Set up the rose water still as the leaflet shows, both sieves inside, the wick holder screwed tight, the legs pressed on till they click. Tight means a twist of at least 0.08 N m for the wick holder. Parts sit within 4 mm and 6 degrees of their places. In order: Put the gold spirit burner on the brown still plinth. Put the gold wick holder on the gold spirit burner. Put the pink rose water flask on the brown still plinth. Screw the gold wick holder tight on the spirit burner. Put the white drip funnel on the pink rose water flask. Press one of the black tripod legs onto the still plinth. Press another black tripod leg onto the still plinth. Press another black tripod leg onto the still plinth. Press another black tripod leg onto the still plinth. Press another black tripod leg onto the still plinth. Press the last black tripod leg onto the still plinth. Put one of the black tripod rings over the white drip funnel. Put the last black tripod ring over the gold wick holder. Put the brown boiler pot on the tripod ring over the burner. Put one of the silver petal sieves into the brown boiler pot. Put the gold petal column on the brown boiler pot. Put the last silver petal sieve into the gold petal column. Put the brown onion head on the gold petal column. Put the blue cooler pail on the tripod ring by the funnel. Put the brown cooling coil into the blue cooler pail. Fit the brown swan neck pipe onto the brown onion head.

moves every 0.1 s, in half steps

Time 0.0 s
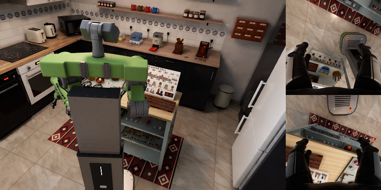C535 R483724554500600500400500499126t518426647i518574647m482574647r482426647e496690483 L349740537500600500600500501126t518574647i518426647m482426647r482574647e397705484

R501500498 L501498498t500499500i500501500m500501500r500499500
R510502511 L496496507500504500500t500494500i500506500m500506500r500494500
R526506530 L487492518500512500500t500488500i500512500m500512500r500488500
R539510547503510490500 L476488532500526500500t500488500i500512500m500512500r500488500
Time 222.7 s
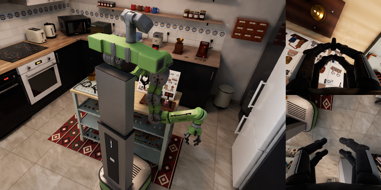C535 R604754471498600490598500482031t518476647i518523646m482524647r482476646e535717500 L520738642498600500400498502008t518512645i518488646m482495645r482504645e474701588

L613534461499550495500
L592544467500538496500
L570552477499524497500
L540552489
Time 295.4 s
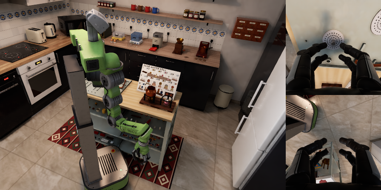C535 R511759433494600492579500438031t518476647i518523646m482524647r482476646e464723490 L424764650514599496527500596032t519524647i518476646m482477646r482524647e418701578

L502504504
hold
hold
L501506505
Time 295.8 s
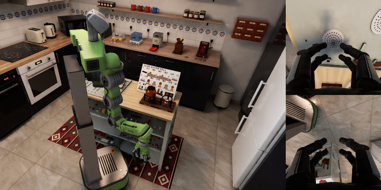C535 R511759433494600492579500438031t518476647i518523646m482524647r482476646e464723490 L425764650514599496527500596032t519524647i518476646m482477646r482524647e418701579

hold
hold
hold
L501506503498498492500
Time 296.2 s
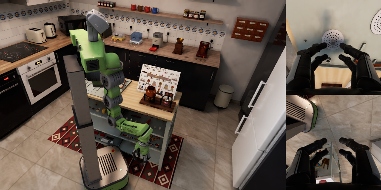C535 R511759433494600492579500438031t518476647i518523646m482524647r482476646e464723490 L425764650515599496527500596032t519524647i518476646m482477646r482524647e418701579

L499510502494498482500
L499514502492500474500
L501516503492500474500
L500520504495500481500
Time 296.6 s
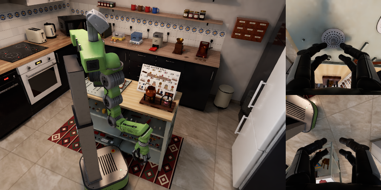C535 R511759433494600492579500438031t518476647i518523646m482524647r482476646e464723490 L425766650531595492526500597032t519524647i518476646m482477646r482524647e418702582

L501522503496500491500
L502518501498500496500
hold
hold
Lt500497500i500502501m500502501r500497500
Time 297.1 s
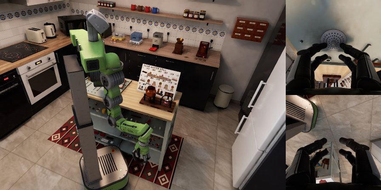C535 R511759433494600492579500438031t518476647i518523646m482524647r482476646e464723490 L425768650534594490526500596032t519524647i518476646m482477646r482524647e417702583

Lt500494500i500504501m500504501r500495500
Lr500495500
Lt500494500i500506500m500506500r500495500
Lt500494500i500506500m500506500r500495500
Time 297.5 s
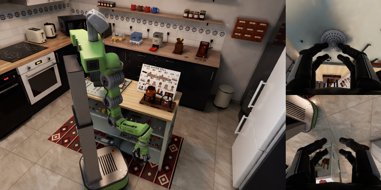C535 R511759433494600492579500438031t518476647i518523646m482524647r482476646e464723490 L425768650534594491526500596022t519518647i518480647m482481647r482519647e417702583

Lt500494500i500506500m500506500r500495500
Lt500494500i500506500m500506500r500495500
Lt500494500i500506500m500506500r500495500
Lt500499500i500502500m500506500r500495500
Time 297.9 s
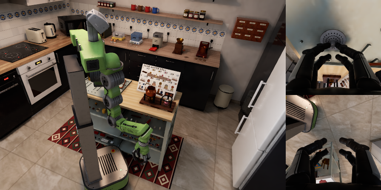C535 R511759433494600492579500438031t518476647i518523646m482524647r482476646e464723490 L425768650534594491526500596010t519511647i518485648m482488647r482513647e417702583

Li500501499m500506499r500495500
Lm500506500r500494500
Lr500494500
Lt500496498i500506498m500503498r500496498
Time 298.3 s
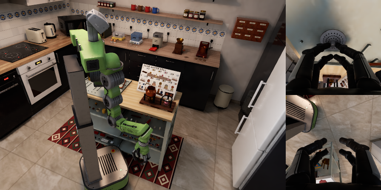C535 R511759433494600492579500438031t518476647i518523646m482524647r482476646e464723490 L425768650534594491526500596011t519512647i518485647m482493647r482508647e417702583

Lt500490496i500515495m500511494r500489494
Lt500484493i500523490m500519489r500481489
Lt500483492i500524488m500522488r500479488
Lt500483492i500524488
hold
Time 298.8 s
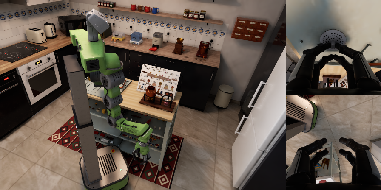C535 R511759433494600492579500438031t518476647i518523646m482524647r482476646e464723490 L425768650534594491526500596007t519510647i518487647m482495646r482506646e417702583

hold
L506488506
L517472510
L541464520498508496500
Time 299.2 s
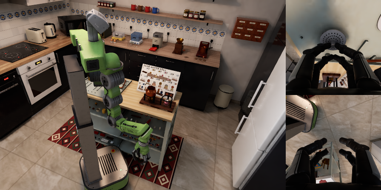C535 R511759433494600492579500438031t518476647i518523646m482524647r482476646e464723490 L428764651534594491527500596007t519510647i518487647m482495646r482506646e417702583

L566466531495518490500
L587466541490526485500
L603464546490532482500
L611462542489534479500
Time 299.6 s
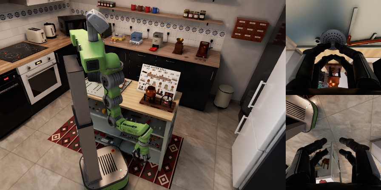C535 R511759433494600492579500438031t518476647i518523646m482524647r482476646e464723490 L446756658540589478545502589007t519510647i518487647m482495646r482506646e418699596

L614460532491532480500
L617460515493530489500
L619458497498530496500
L618456483502530504500
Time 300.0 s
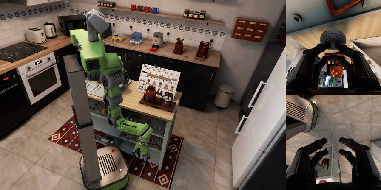C535 R511759433494600492579500438031t518476647i518523646m482524647r482476646e464723490 L470746659538586465564503577007t519510647i518487647m482495646r482506646e425696608

L615454469504528509500
L611454460504528512500
L606456452504528512500
L604454449504526509500
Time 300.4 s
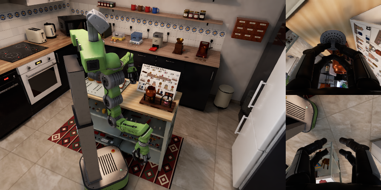C535 R511759433494600492579500438031t518476647i518523646m482524647r482476646e464723490 L492736649523590462578507562007t519510647i518487647m482495646r482506646e436690611

L601454442505526508500
L598452438505526503500e546466479
L594452433505526499500e543468475
L589452430507526497500e540474473
